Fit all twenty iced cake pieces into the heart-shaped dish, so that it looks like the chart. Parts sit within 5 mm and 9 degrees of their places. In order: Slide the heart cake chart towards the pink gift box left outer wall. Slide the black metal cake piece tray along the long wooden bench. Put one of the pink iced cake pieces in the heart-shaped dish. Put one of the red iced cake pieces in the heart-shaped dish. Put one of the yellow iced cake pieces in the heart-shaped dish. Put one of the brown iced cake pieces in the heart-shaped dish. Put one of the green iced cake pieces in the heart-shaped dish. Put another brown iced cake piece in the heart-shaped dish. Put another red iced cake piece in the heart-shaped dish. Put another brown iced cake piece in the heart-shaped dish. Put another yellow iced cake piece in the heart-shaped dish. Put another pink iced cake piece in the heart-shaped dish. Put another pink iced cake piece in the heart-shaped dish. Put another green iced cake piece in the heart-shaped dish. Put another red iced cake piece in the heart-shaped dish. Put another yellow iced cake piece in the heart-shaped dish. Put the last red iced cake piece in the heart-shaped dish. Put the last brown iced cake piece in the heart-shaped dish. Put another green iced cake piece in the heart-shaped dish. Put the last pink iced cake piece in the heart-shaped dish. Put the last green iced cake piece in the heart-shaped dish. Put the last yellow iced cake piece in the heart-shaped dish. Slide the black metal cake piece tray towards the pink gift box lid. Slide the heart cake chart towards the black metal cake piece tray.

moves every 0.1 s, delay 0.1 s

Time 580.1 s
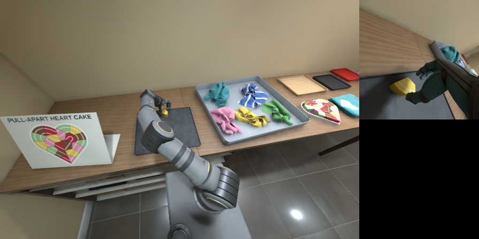C552 R472653389500600500570500571046t512510605i518569605m503569606e479587296 E490552

hold
R501500500
R501502500
R500505500500499500500
R500509500
R500512500500498500500
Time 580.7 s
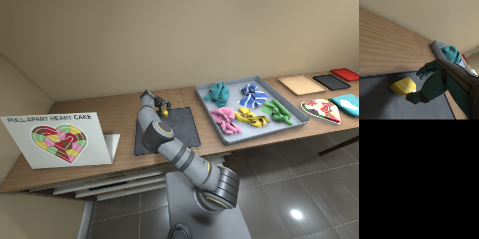C552 R472654389500600500570500572046t512510605i518569605m503569606e479587296 E490552

R500514500
R500514500
R500513500
R500510500
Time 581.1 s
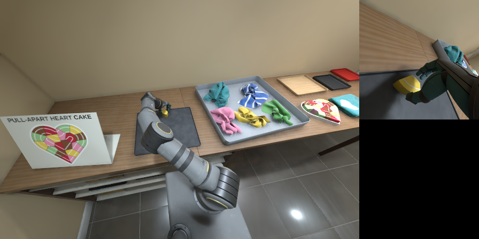C552 R471659389500600500569500573046t512510605i518569605m503569606e478589296 E490552

R501507500
R501504500
hold
hold
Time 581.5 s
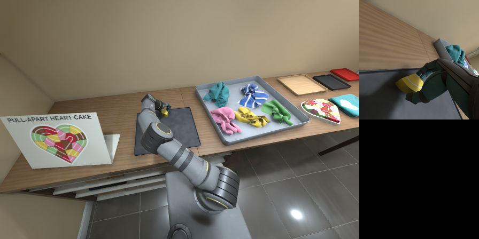C552 R471661389500600500569500573046t512510605i518569605m503569606e478590297 E490552

hold
Rt500503500i500497500m500497500
Rt500505500i500495500m500494500
Ri500495500
Rt500505500i500495500m500494500
Rt500504500i500495500m500494500
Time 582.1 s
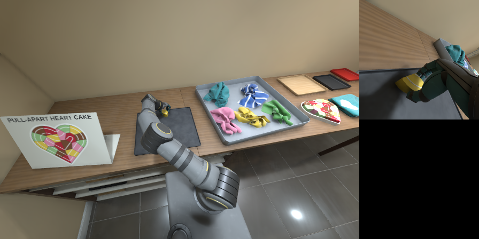C552 R471661389500600500569500573038t512514605i518565605m503564606e478590297 E490552

Rt500504500i500495500m500494500
Rt501501500i500499500m500499500
Rt501506499i500497499m500499499
hold
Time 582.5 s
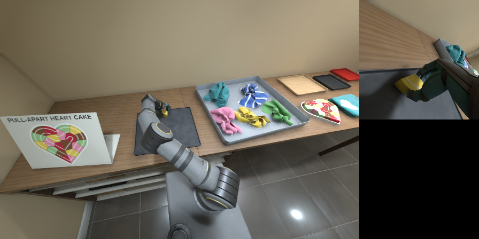C552 R471661389500600500569500573034t512515605i518562606m503560606e478590297 E490552

Rt500508499i500496499m500497499
Rt500507499
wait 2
R501496500
R501490501
R501480501
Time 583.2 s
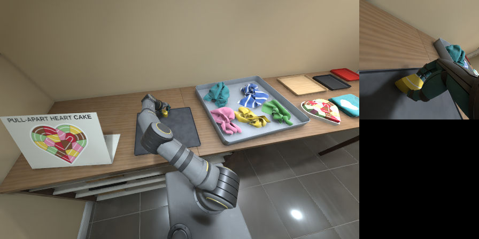C552 R471661389500600500569500573033t513516605i518562605m503560606e478590297 E490552

R501470501
R500460500
R500452500
R500448500
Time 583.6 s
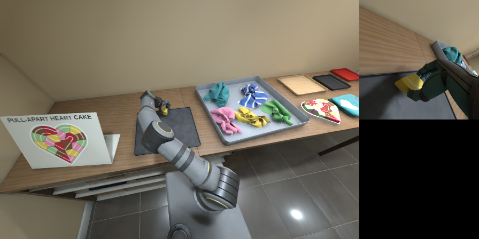C552 R471654389500600500569500573033t513516605i518562605m503560606e479586296 E490552

R501447501
R501451500
R501456500
R502465500
